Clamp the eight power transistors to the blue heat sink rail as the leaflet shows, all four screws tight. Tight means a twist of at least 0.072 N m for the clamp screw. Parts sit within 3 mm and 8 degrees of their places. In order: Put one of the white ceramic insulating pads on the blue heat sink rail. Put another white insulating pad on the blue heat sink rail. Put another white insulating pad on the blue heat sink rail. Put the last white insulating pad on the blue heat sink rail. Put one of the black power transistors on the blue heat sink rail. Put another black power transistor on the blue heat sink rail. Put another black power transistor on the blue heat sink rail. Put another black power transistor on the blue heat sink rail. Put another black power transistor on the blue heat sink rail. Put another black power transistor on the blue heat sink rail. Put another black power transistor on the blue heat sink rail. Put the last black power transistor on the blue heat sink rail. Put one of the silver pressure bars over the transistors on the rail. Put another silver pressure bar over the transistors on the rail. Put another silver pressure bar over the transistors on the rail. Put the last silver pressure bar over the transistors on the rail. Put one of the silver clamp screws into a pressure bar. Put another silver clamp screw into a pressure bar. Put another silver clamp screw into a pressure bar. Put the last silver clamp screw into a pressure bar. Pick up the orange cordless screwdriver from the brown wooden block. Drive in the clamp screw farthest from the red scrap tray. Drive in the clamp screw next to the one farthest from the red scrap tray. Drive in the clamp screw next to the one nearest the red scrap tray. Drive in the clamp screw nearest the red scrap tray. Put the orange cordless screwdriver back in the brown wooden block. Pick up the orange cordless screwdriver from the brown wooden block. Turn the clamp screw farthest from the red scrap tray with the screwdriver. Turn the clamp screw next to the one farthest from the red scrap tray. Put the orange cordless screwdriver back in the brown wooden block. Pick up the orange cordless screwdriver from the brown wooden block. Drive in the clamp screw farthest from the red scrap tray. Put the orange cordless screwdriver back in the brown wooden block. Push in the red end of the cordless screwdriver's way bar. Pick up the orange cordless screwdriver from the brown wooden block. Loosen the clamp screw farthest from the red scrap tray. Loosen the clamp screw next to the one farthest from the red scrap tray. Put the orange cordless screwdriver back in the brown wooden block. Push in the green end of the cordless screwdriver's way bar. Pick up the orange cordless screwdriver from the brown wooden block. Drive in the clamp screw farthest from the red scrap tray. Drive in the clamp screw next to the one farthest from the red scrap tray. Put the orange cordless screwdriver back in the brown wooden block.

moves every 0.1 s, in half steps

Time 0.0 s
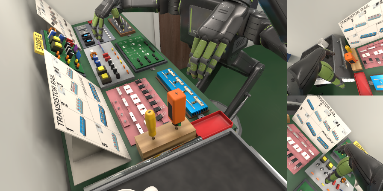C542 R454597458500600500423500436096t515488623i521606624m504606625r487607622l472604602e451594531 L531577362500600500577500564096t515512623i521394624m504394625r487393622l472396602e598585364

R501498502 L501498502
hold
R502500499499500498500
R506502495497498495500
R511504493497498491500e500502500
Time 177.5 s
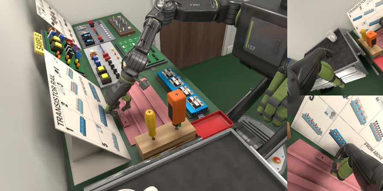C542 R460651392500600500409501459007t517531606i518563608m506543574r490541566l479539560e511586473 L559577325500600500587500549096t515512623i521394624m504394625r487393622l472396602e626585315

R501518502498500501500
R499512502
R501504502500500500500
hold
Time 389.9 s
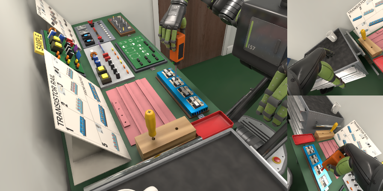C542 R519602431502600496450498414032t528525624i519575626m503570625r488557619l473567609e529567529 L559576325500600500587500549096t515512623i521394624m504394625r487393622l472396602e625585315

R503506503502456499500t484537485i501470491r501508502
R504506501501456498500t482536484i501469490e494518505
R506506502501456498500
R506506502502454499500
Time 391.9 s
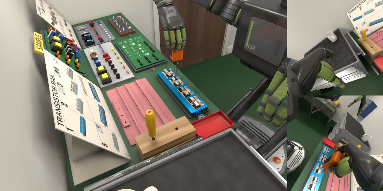C542 R519602431504600500534498406035t517522624i522573626m504572625r488562621l473567609e522574524 L559577325500600500587500549096t515512623i521394624m504394625r487393622l472396602e626585315

R499506502500458500500m501485495r501500500
R499506502502458501500
R498506501502456499500
R498506501501456498500r502497500e485500466
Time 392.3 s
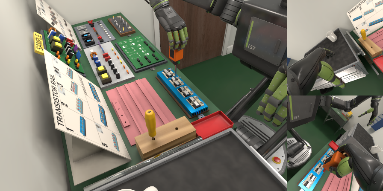C542 R519602431504600501560498420035t515522624i522572625m505572625r488563621l473567609e519576518 L559577325500600500587500549096t515512623i521394624m504394625r487393622l472396602e626585315

R499506502500458500500
R499506502500458500500
R499506502502456501500r501500500
R501506502502456501500
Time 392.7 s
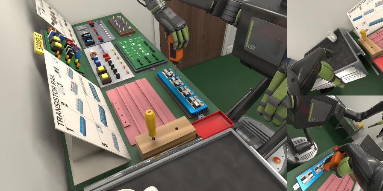C542 R519602432503600502581498441036t513522624i522572625m505573625r488564621l473567609e516576511 L559577325500600500587500549096t515512623i521394624m504394625r487393622l472396602e626585315

R501506502500458500500e490500465
R499506502500458500500t495539484i499477493r502495499
R500506500502458501500
R500506500502458501500
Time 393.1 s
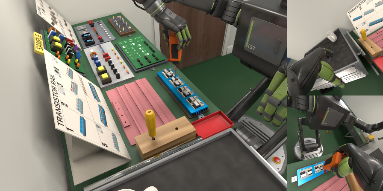C542 R519602432503600502594498467035t509521624i524570625m506573625r488566622l473567609e514576504 L559577325500600500587500549096t515512623i521394624m504394625r487393622l472396602e626585315

R499506502502458501500i497479494m499484495r501494498
R501506502502458501500t500539485i497480494e495498463
R502504501500468500500t503539485i497481494
R500504500500484500500t505539486
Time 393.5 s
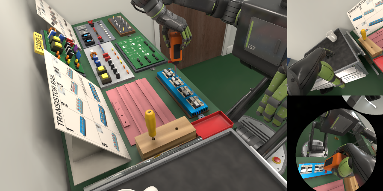C542 R519602432502600503600498491035t506521623i523569625m505573625r487566622l473567609e513575497 L559577325500600500587500549096t515512623i521394624m504394625r487393622l472396602e626585315

Rt506540486
hold
Rt508540485
R501502502
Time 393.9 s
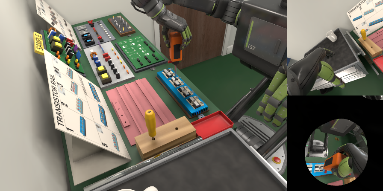C542 R519602432502600503600498492035t507521623i522569625m505573625r488566622l473567609e513575496 L559577325500600500587500549096t515512623i521394624m504394625r487393622l472396602e626585315

R501500502t509540485
R501496502
R500492500t510541485i498480494
R502484501
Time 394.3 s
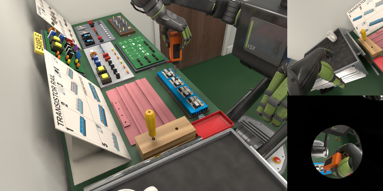C542 R518601432502600504600498492036t510520624i522570625m505572625r488565621l473567609e513575496 L559577325500600500587500549096t515512623i521394624m504394625r487393622l472396602e626585315

R503476503t510541485
R503478503
hold
Rt506541484i498477493m499485495
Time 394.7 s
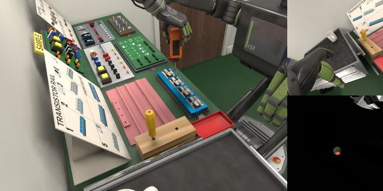C542 R519598432502600503600498492036t514521624i522571626m505572625r488563621l473567609e513574495 L559577325500600500587500549096t515512623i521394624m504394625r487393622l472396602e626585315

hold
hold
R499498502500516500500
R500498500500532500500i499476492r501498500e505496525
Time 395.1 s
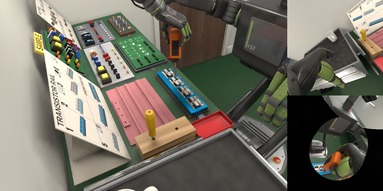C542 R518599431502600503599498484036t516521624i522571626m504572625r488563621l473567609e513574496 L559577325500600500587500549096t515512623i521394624m504394625r487393622l472396602e626585315

R502498501500536500500
R502498501500536500500
R502498501500538500500r501501500
R501496502500538500500
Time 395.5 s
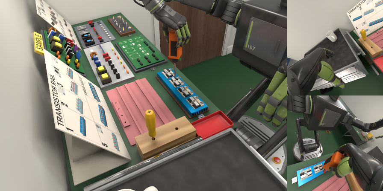C542 R519599431503600503590498457036t515521624i522571626m504572625r488563621l473567609e514574503 L559577325500600500587500549096t515512623i521394624m504394625r487393622l472396602e626585315

R501496502500536500500e509498534
R501496502500536500500r501498499
R502498501500538500500
R502498501501538498500
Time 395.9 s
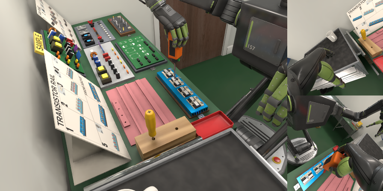C542 R519599431505600503574498433036t515521624i522571626m504572625r488563621l473567609e516574510 L559577325500600500587500549096t515512623i521394624m504394625r487393622l472396602e626585315

R501496502501536498500e513496533
R499498502500536500500
R502498501500536500500
R502500501500538500500
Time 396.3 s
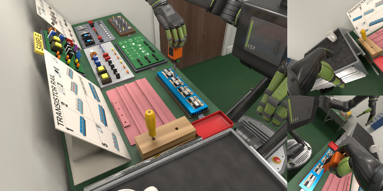C542 R519600431506600502553498415036t515521624i522571626m504572625r488563621l473567609e519574517 L559577325500600500587500549096t515512623i521394624m504394625r487393622l472396602e626585315

R502498501500536500500
R502496501500536500500e517494528
R502498501500538500500
R502498501500536500500
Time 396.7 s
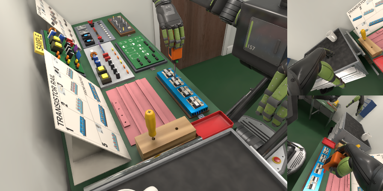C542 R518600431507600500527499404036t515521624i522571626m504572625r488563621l473567609e522573523 L559577325500600500587500549096t515512623i521394624m504394625r487393622l472396602e626585315

R502498501500536500500
R502496501500538500500
R502496501500538500500
R500498500500534500500e514488515
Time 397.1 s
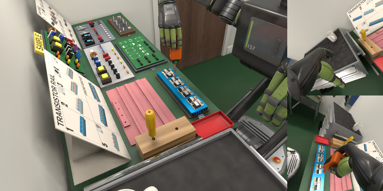C542 R518600431507600499499499400036t515521624i522571626m504572625r488563621l473567609e525573527 L559577325500600500587500549096t515512623i521394624m504394625r487393622l472396602e626585315

R500498500500520500500
R502496501
hold
R502496501499500502500t505541484i498476492r501497499
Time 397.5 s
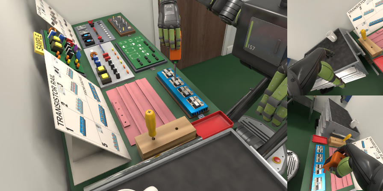C542 R518601431507600498493499400036t515521624i522571626m504572625r488563621l473567609e526571528 L559577325500600500587500549096t515512623i521394624m504394625r487393622l472396602e625585315

hold
hold
hold
Rr501499500
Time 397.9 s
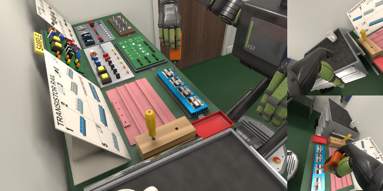C542 R518601431506600498493498400036t517521624i522571626m504571625r488562621l473567609e526571528 L559577325500600500587500549096t515512623i521394624m504394625r487393622l472396602e625585315

R504496501
R506496500
R506496500r501500500
R506496500
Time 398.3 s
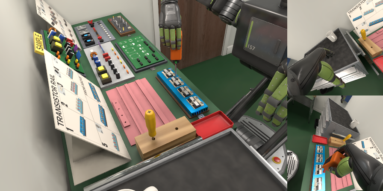C542 R519601431506600498493498400036t517521624i522571626m504571625r488562621l473567609e526571528 L559577325500600500587500549096t515512623i521394624m504394625r487393622l472396602e625585315

hold
hold
hold
R498498499
R496502499
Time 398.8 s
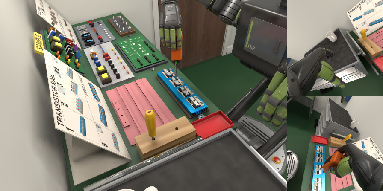C542 R519601430506600498493498400036t517521624i522571626m504571625r488562621l473567609e526571528 L559577325500600500587500549096t515512623i521394624m504394625r487393622l472396602e626585315

R498504499
R501504502
R503502503
R503504503
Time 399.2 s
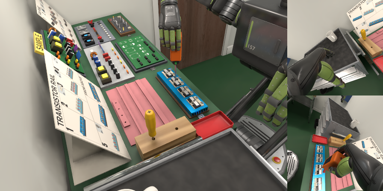C542 R519602430506600498493498400036t517521624i522571626m504571625r488562621l473567609e526572528 L559577325500600500587500549096t515512623i521394624m504394625r487393622l472396602e626585315

Rt502541484
hold
hold
R502504501501484498500
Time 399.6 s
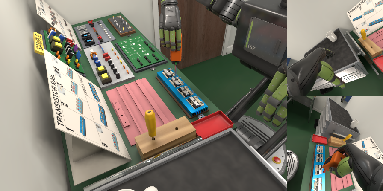C542 R519602430506600498494498400036t516521624i522571626m504572625r488563621l473567609e526572528 L559577325500600500587500549096t515512623i521394624m504394625r487393622l472396602e625585315

R504502501501468498500
R502502501500462500500
R501502502500462500500t505541484r501497499
R501502502500460500500
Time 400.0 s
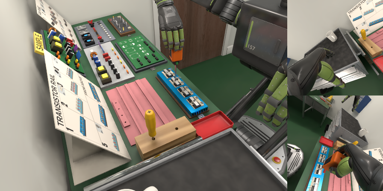C542 R519602430507600500523498403036t515521624i522571626m504572625r488563621l473567609e523574525 L559577325500600500587500549096t515512623i521394624m504394625r487393622l472396602e625585315

R503502503500460500500e487502479
R503502503500462500500
R502502501500462500500
R502502501500462500500
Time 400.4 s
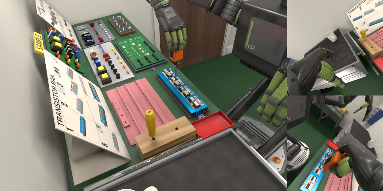C542 R519602431506600501550498413036t515521624i522571626m504572625r488563621l473567609e520574520 L559577325500600500587500549096t515512623i521394624m504394625r487393622l472396602e626585315

R501502502500464500500
R501502502501476498500
hold
hold
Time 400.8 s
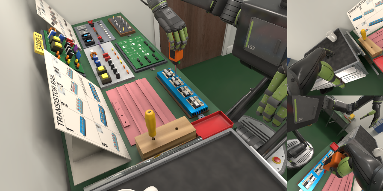C542 R519602431507600502562498421036t513521624i522571626m504572626r488564621l473567609e518575515 L559577325500600500587500549096t515512623i521394624m504394625r487393622l472396602e626585315

hold
Rt509541484
hold
R502502501502500501500
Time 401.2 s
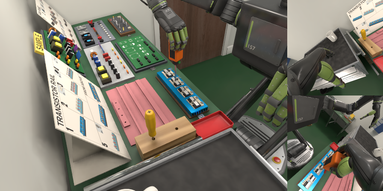C542 R519602431507600502562498422036t513521624i522571626m504573626r488564621l473567609e518575515 L559577325500600500587500549096t515512623i521394624m504394625r487393622l472396602e626585315

R504502501500488500500
R503500503500474500500e494496479
R501500502500466500500
R502498501500464500500
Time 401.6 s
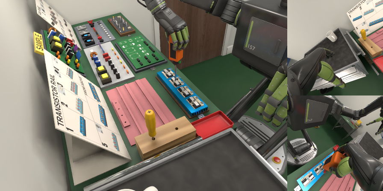C542 R519602431506600504577498436036t515521624i522571626m504572625r488563621l473567609e516574511 L559577325500600500587500549096t515512623i521394624m504394625r487393622l472396602e626585315

R502498501500464500500
R502500501500464500500
R502500501500464500500t507541484e493496467
R501500502500464500500
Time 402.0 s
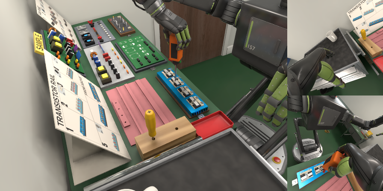C542 R519602431504600505593498463035t519521624i522572626m503571625r488561620l473567609e514574502 L559577325500600500587500549096t515512623i521394624m504394625r487393622l472396602e626585315

R501500502500464500500i498475492r501501501
R501500502500464500500
R501500502500464500500t502540484i499474491r500504501
R501500502500466500500t501540484r500505501
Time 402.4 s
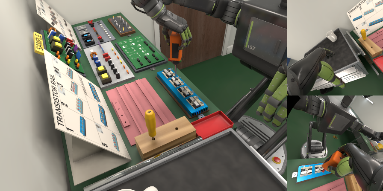C542 R519602431503600506599498486035t521522624i521573626m503571625r488561620l473567609e513575497 L559577325500600500587500549096t515512623i521394624m504394625r487393622l472396602e626585315

R501500502500478500500
Rt497539485m501486495r501504501
R501498504500498500500
Re502494501
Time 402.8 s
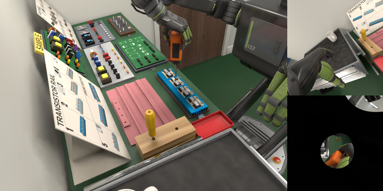C542 R519602431503600506600498492035t521522624i521573626m503571625r488562620l473567609e512575494 L559577325500600500587500549096t515512623i521394624m504394625r487393622l472396602e626585315

Rt497539485r501502501
hold
R502500501500498500500t496539484
R501500502500488500500
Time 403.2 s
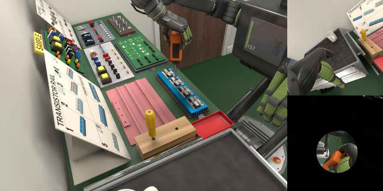C542 R519602431503600506600498494035t520522624i521573626m504571625r488562621l473567609e513574494 L559577325500600500587500549096t515512623i521394624m504394625r487393622l472396602e626585315

R501500502502478501500
R501500502502472501500
R502500501500472500500t495539484r501502501e506482481
R499500502500482500500
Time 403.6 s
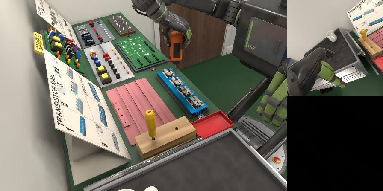C542 R519602431501600506599498512035t519522624i521573626m504571625r488562621l473567609e513573490 L559577325500600500587500549096t515512623i521394624m504394625r487393622l472396602e626585315

hold
hold
hold
hold
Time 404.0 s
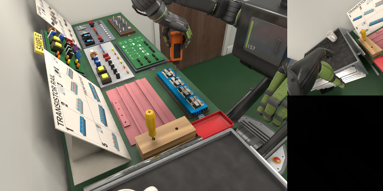C542 R519602431502600507599498513035t518522624i521573626m504572625r488563621l473567609e513572490 L559577325500600500587500549096t515512623i521394624m504394625r487393622l472396602e626585315

R501498502t496539484m501485494e504490499
R503494503e504486499
R503488503e504488499
R503484503e507484498
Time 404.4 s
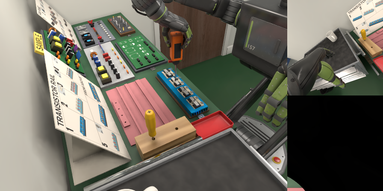C542 R519602431501600507599498513036t515522624i522572626m504573625r488565622l473567609e514570490 L559577325500600500587500549096t515512623i521394624m504394625r487393622l472396602e626585315

R503476503t499539485i498474492r501498499e509476497
R504466501499500502500e512472495
R505458491499512502500t507540484i499476492m500486496r500496498e512472493
R501464482500524500500r500494498e509480490
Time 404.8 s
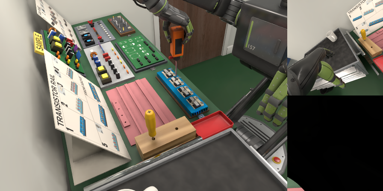C542 R519595430501600506600498507036t513522624i522571626m504573626r488565621l473567609e516565489 L560576325500600500587500549096t515512623i521394624m504394625r487393622l472396602e626585315

R498470472500532500500e507486490
R494476465500538500500e506488487
R496480459500538500500t505541483r500499500e507490485
R496482457500538500500e507490483
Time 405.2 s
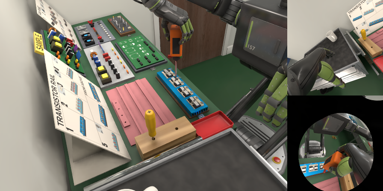C542 R518591421503600506598498479036t515522624i522572626m504573626r487563621l473567609e518562487 L559577325500600500587500549096t515512623i521394624m504394625r487393622l472396602e626585315

R498484458500536500500e505494485
R498484458498536499500e498504487
R500486458498538499500r501500500e495508490
R501490456500538500500e495512488
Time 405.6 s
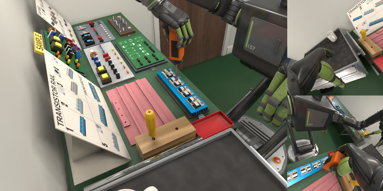C542 R518588411506600505588498452036t515522624i522572626m504573626r487564621l473567609e517562484 L559577325500600500587500549096t515512623i521394624m504394625r487393622l472396602e626585315

R501490456499538502500e493516488
R501492456499538502500e495512488
R499490456498538499500t503540483r500498499e496510486
R499490456498536499500e500504485
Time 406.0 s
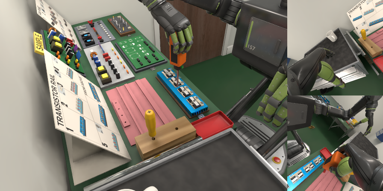C542 R517587401507600504570498429036t515522624i522572626m504573626r487564621l473567609e516565481 L559577325500600500587500549096t515512623i521394624m504394625r487393622l472396602e626585315

R496492457500536500500
R498494458499538502500
R498494458499538502500
R499496454500534500500
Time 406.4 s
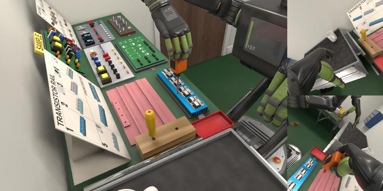C542 R516587391507600502548499412036t514522624i522572626m504573626r487564621l473567609e518563478 L559577325500600500587500549096t515512623i521394624m504394625r487393622l472396602e626585315

R496498432498520499500
R490500407e523500403
R488502400e535506385
R489504407499500502500e547514380
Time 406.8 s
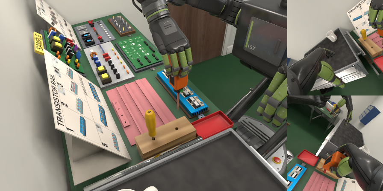C542 R514587371508600501542498409036t514522624i522572626m504573626r487564621l473567609e522563459 L559577324500600500587500549096t515512623i521394624m504394625r487393622l472396602e626585315

R491510426
R492514443
R493510469
R498504491t504540484i498475492m500485495r501497500
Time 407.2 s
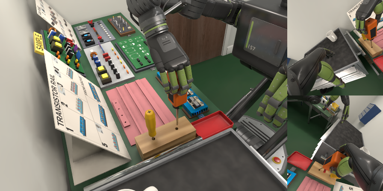C542 R512591359508600501542498409036t514522624i522572626m504573626r487564621l473567609e533568439 L559577324500600500587500549096t515512623i521394624m504394625r487393622l472396602e625585315

R499498504
Rr501499500
Rm501485495r500502501
R503508505
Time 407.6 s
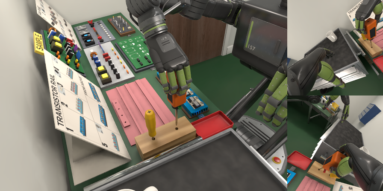C542 R512591359507600501542498409036t514522624i521572626m504573626r487564622l473567609e533568438 L559577325500600500587500549096t515512623i521394624m504394625r487393622l472396602e625585315

R504524507
R502528509
R500522506
R503526505498500501500
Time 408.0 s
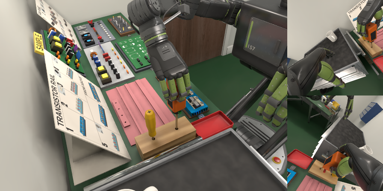C542 R512597360507600501542498409036t514522624i521572626m504573626r487564622l473567609e528570443 L559577325500600500587500549096t515512623i521394624m504394625r487393622l472396602e625585315

R504542507496500501500
R503548509496500501500
R500542506
R501534504
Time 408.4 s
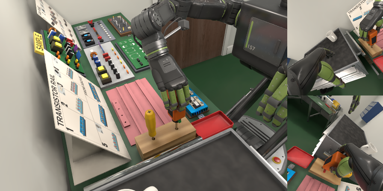C542 R512608360506600499542496409036t514522624i521572626m504573626r487564622l473567609e522574450 L559577325500600500587500549096t515512623i521394624m504394625r487393622l472396602e626585315

R503526503
R503514503
hold
R501498504
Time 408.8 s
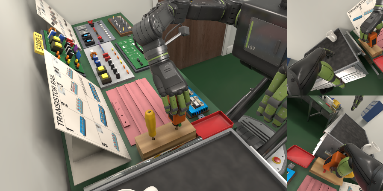C542 R512611360506600499542496409036t514522624i521572626m504573626r487564622l473567609e520577451 L559577324500600500587500549096t515512623i521394624m504394625r487393622l472396602e626585315

hold
R501496502t503539485i499476493r501501500
R501498502t501519495i500488497m500493498
Rt500499500i500501500m500500501r500501500
